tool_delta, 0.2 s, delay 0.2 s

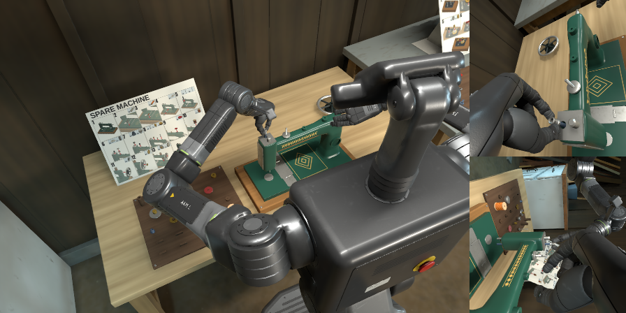R 260 755 794, -54 68 50, -78 -19 -60, 10, tips 15 29 124, 15 64 125, 6 43 75, -10 40 66, -22 39 59. L 32 767 791, 0 100 0, -62 1 -78, 0, tips 16 -36 124, 16 -57 125, 7 -44 68, -10 -41 60, -21 -40 55. Base. Camera 1036, -6 75 66, 100 8 0

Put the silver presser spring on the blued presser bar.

R500500500500500500501t500500500i499501501m500500500r500500499l500500500 L500499504t500497499i500503499m500500500l500500500 B500500500
